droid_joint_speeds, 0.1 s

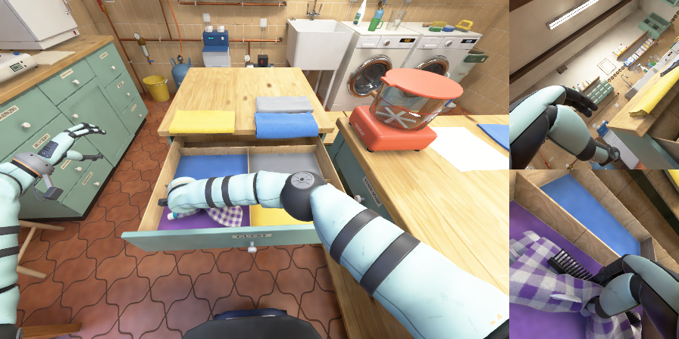R joints 96 -1 -90 59 81 -91 131, 523 148 686, -13 3 -99, 96 -24 -14, 5, tips 13 31 104, 18 48 104, 4 49 105. L joints 25 43 27 95 104 -54 -29, 611 420 906, 70 -31 -64, -59 26 -76, 59, tips 13 -4 105, 18 -76 106, 3 -75 105. Torso joints 139. Base. Head -3 34. Camera 221 -2 1241, 64 -4 -77, -5 -100 2

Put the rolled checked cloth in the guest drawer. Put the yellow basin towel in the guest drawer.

[0.00, 0.00, 0.00, 0.00, 0.00, 0.00, 0.00, 0.83, 0.000, 0.000, 0.000, -0.003, 0.019, 0.007, 0.000, 0.019, 0.005, 0.00, 0.00, 0.00, 0.00, 0.00, 0.00, 0.00, 0.26, 0.000, 0.000, 0.000, 0.000, 0.000, 0.000, 0.000, 0.000, 0.000, 0.000, 0.000, 0.000, 0.00, 0.00, 0.00]
